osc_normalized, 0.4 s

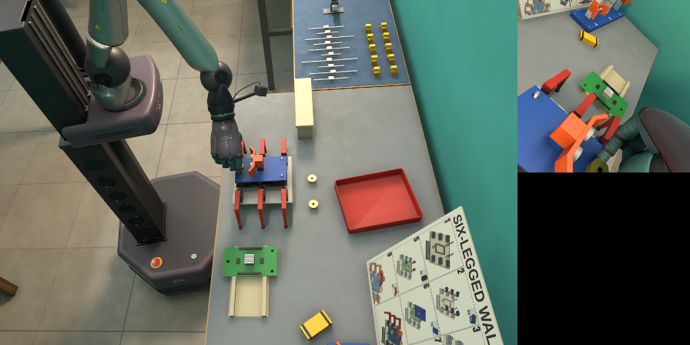R 359 -272 119, -1 0 -100, -4 -100 0, 9, tips 16 29 124, 15 64 126, 6 44 65, -10 42 58, -21 41 53. Base. Camera 426 -919 972, -2 58 -81, 98 -13 -12

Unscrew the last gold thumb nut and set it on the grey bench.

[0.001, -0.001, 0.014, 0.000, 0.000, 0.000, 1.00, -0.006, -0.025, 0.006, -0.005, 0.027, 0.011, 0.000, 0.000, 0.000, 0.000, 0.000, -0.006, 0.000, 0.006, 0.000, 0.000, 0.000, 0.000]
